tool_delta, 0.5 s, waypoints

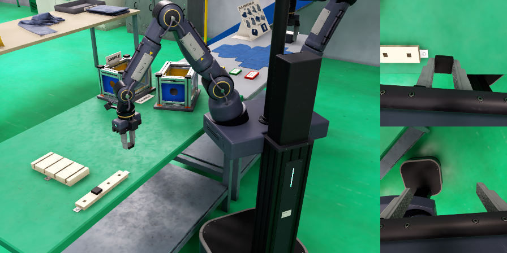R 463 536 1842, 0 100 0, 92 0 38, 110. L -242 784 1270, 0 100 0, 60 0 80, 29. Base. Camera 888, 0 49 87, 100 0 0

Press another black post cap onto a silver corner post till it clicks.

R500501500500500500500 L554682455500500533491 B500500500
